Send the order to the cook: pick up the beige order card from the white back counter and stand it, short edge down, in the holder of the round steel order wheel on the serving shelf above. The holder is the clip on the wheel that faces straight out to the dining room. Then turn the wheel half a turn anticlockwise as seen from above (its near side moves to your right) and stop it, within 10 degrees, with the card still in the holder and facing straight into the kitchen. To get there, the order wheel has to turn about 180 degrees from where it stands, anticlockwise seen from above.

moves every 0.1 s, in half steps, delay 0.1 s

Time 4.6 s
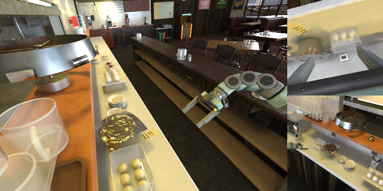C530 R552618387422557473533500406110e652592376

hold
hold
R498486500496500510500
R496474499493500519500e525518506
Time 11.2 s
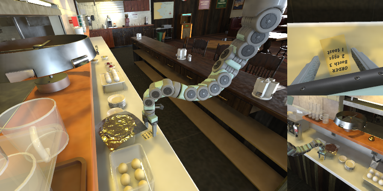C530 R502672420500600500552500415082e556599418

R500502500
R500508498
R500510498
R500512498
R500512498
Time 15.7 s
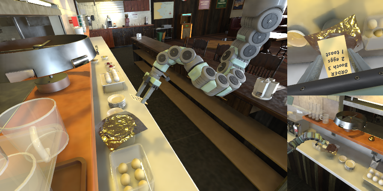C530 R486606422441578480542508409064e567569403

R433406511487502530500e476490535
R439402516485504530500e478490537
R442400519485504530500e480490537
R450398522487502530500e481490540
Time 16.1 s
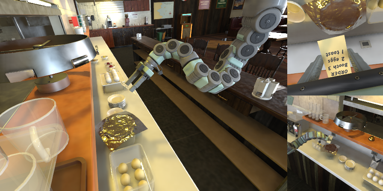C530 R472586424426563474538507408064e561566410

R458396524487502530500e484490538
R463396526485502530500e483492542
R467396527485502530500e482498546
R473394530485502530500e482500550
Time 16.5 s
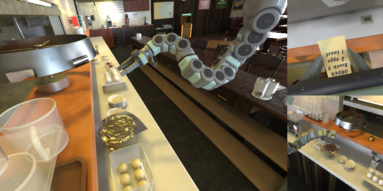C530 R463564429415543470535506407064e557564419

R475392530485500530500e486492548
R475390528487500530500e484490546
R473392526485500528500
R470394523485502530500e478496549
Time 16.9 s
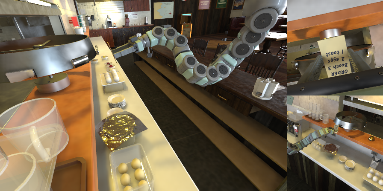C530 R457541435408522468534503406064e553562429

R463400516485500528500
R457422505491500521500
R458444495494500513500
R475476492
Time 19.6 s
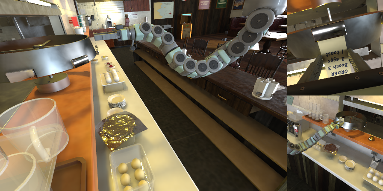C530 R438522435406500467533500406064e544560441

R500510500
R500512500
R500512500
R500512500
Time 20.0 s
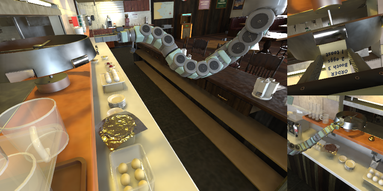C530 R438524435406500467533500406064e544562441

R500512500
R500512500502500500500
R500512500
R500512500
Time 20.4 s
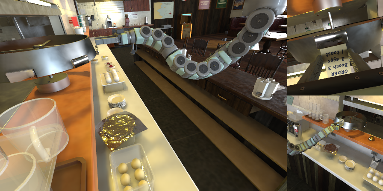C530 R438527435406500467533500406064e545563440

R500510500
hold
R500502500
hold
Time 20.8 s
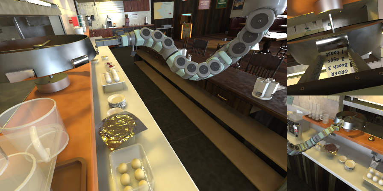C530 R438529435406500467533501406064e545565440

hold
R500500500500500500514
R500500500500500500508
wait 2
R510500502500500500506
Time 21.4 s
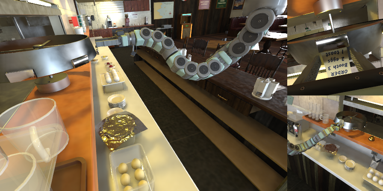C530 R438529435406500467533501406078e545565440

R535502510504502499500
R551502510514504500500
R550504492526508500500
R539506470533512499532e517504434
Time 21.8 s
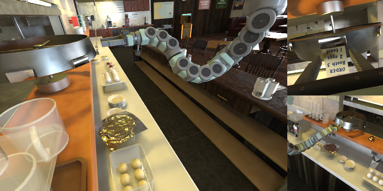C530 R446529437405502469531507405077e548566437

R526508452535514498500
R515508444537514498500
R506506438539512498500
R504506438539514498500
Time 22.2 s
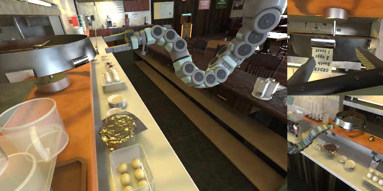C530 R451531427403510480522531408105e551567424

R502504438536514500500
R500504437536512500500
R496504439536512500500
R493504440536514500500
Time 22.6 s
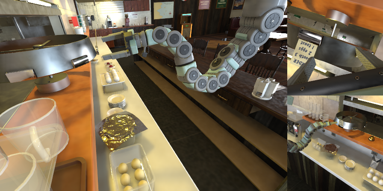C530 R451532414401514492514556418105e551569412

R492504440536514500500
R489502442535514500500
R487502441535512498500
R485502441537512498500
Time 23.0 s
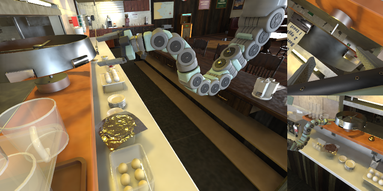C530 R449533401401515506507575435105e551569400

R483498443536514500500
R481500442536514500500
R479500444536512500500
R476500446537512498500
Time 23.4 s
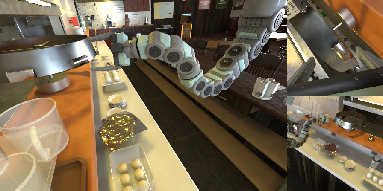C530 R445532389403511520502590457105e550567388

R470500447535512498500
R466502450535512498500
R458500457537512498500
R449500467533510499500
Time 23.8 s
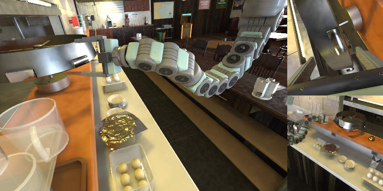C530 R438532378405505531500599483105e549562376

R431502491525508498500
R421502510517504497500e452446496
R426498518
R444502521
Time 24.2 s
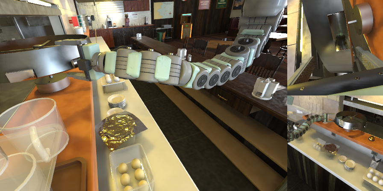C530 R424531377408499538499600500105e542551369

R470506509
R489502504
hold
hold
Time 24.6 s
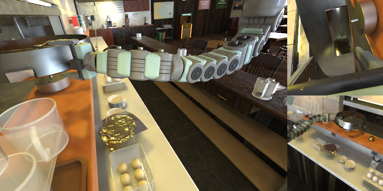C530 R418532378407500537500600500105e537545370

hold
R500502500500500500484
hold
R500500500
hold
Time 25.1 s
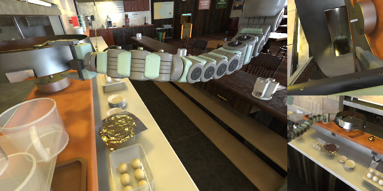C530 R418532379407500537500600500105e537545371

hold
hold
R500500502
R508502513500496500500
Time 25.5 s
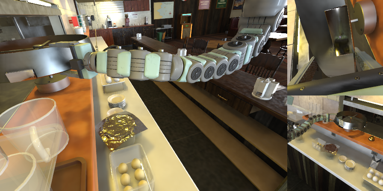C530 R418532379407500537500600500091e537545371

R518502529500490500500
R527504547500486500500
R531504558500482498500e514564587
R531502570500480498500e514552614
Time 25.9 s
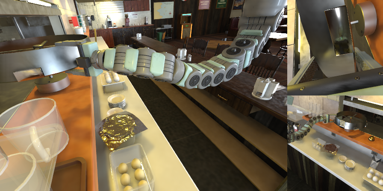C530 R422532384405499531499600500091e540556379

R530502576500476498500
R525500583500474498500
R518502590500472498500
R509502595500472498500
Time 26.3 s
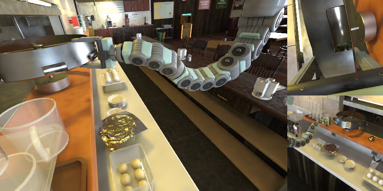C530 R430532399401500513500600500091e542568407

R500502599500474498500
R494502598500472498500
R484502599500472498500
R478504600500472498500
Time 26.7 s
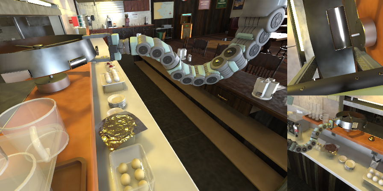C530 R432532418400499492499600500091e543570438

R470504596499472496500
R465504594499472496500
R457504590501472496500
R456502582500474498500
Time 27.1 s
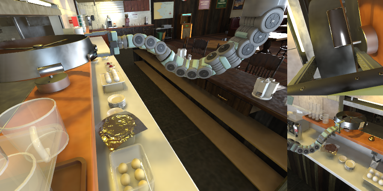C530 R425532438404499471499600500091e539567461

R459502568500478500500
R464500557500482500500
R471500544500486498500
R478500535502492498508
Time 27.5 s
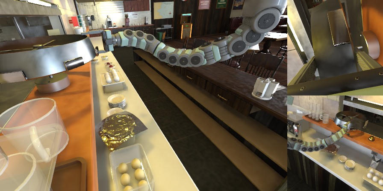C530 R415532451412499453499600499091e530555475

hold
hold
R503500509
hold
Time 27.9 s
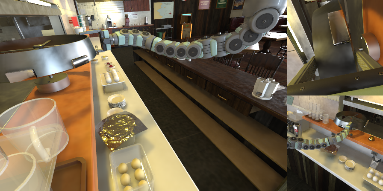C530 R412532455414499449500600500091e527548479

hold
R503500496500502500506
R516502486500508500500
R529504472500512500500
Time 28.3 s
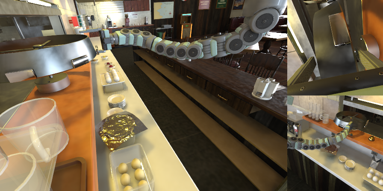C530 R413531456413500450500600500105e528549479

R538502455498516500500
R542500444498520500500
R545500432500524502500
R545500420499528504500
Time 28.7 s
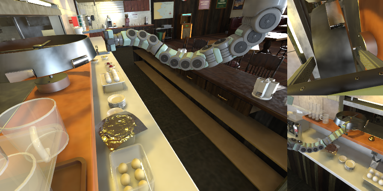C530 R420532448408502461502600500105e534561469

R541500407500528502500
R535498398500528502500
R525492399499528504500
R515498397498530502500e513490393
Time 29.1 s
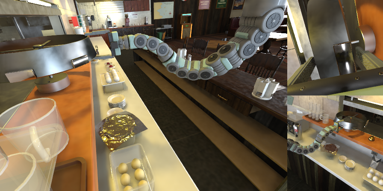C530 R429532430402502481501600501105e542568453

R506494398498530502500
R498492400500532502500
R488496399500532502500
R477498403500534500500
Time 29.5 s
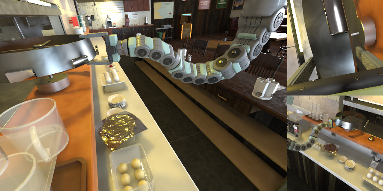C530 R431532409400500502500600500105e543567427

R473500406500534500500
R471502418500530500500e493456329
R471504428500524498500e487448358
R470500436500522498500e484432384
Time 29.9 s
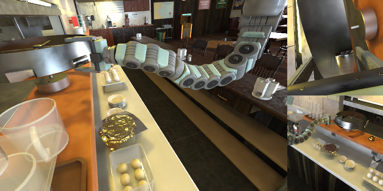C530 R425532391403499524499600500105e541560390

R469500444500518498500e480420410
R477494456500512498500e483428443
R488494474
hold
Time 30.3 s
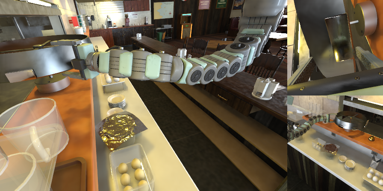C530 R418532380407499537499600500105e538547371

hold
hold
R500500498500500500500
R500500498500500500484
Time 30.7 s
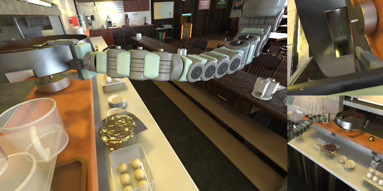C530 R418532379407500537500600500105e537544370

hold
R500500500
hold
hold
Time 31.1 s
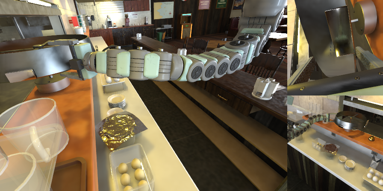C530 R418532379407500537500600500103e537544370

hold
R502502502
R510504514500496500500
R520504530500490500500
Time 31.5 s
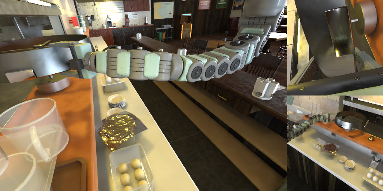C530 R418532379407500537500600500091e538544370

R529504545500486500500
R532504554500482498500e518562592
R530504564498480498500e516546616
R529500574500478500500e510534639
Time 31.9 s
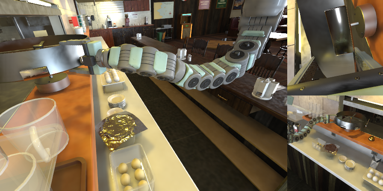C530 R424532387404499527499600500091e542558384

R525500583500476498500e506532663
R518500590500472498500
R509502595498472498500
R502502600500472498500
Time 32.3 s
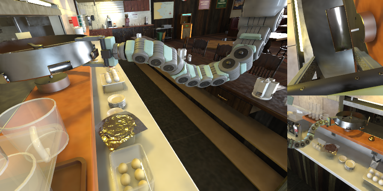C530 R431532403400499508499600500091e544566418

R494502598500472498500
R486504601500472498500
R478504600499472496500
R469504602499472494500
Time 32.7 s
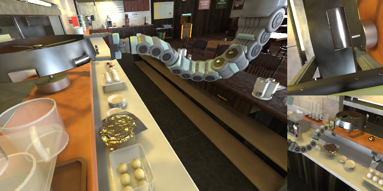C530 R431532422401498487498600501091e545567448

R464504597499472496500
R457504590500472498500
R454504582500474498500
R454502574500478498500
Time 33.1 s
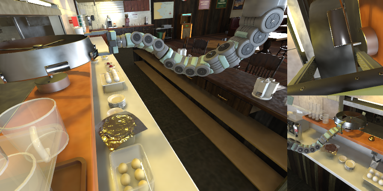C530 R423532442406500465500600500091e538564465

R460502560500480500500
R468500546500486500500
R478500533500492500500
hold
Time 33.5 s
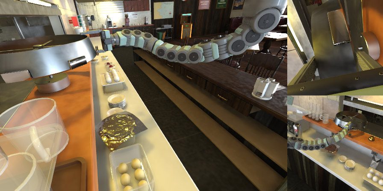C530 R413532453413499450499600499091e528551477

hold
hold
hold
R500500500500500500500
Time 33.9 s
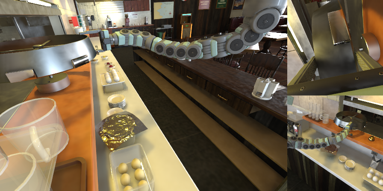C530 R412532455414499449499600500091e527548478

hold
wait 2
R502500502500500500508
hold
hold
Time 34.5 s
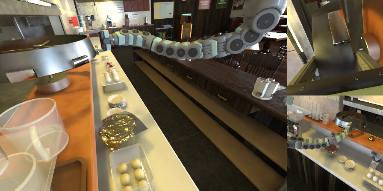C530 R412532455414499449499600499091e527548478

hold
R500500500
hold
R504500503500500500511
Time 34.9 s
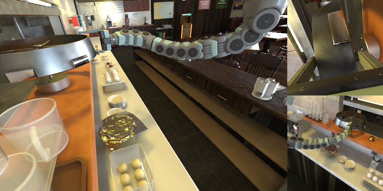C530 R412532455414499449499600499099e527548478

R523500520
R543500535500502498500
R564504545
R576496545
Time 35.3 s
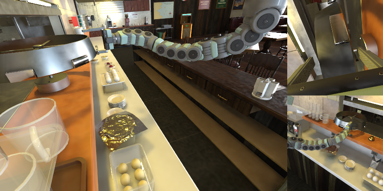C530 R417532459414500450500600500110e530551481

R579490547500498502500
R574476544
R559452538
R542432527
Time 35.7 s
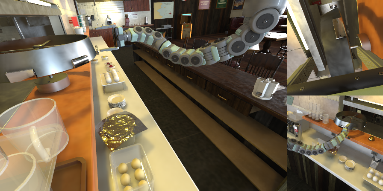C530 R433529469413501450500600500110e542558490

R524434514
R513450506
R506472503
hold
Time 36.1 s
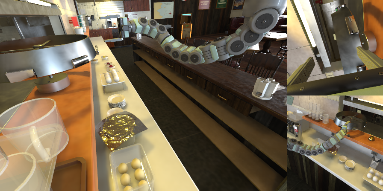C530 R439517472414500450500600500110e544551495

hold
hold
hold
hold
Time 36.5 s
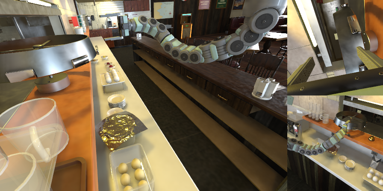C530 R439516473414500449500600500110e544550495

hold
hold
hold
hold
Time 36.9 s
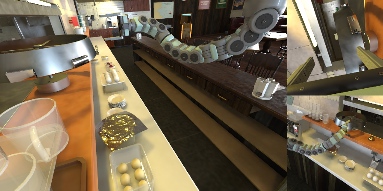C530 R439516473414500449500600500110e544550495

done
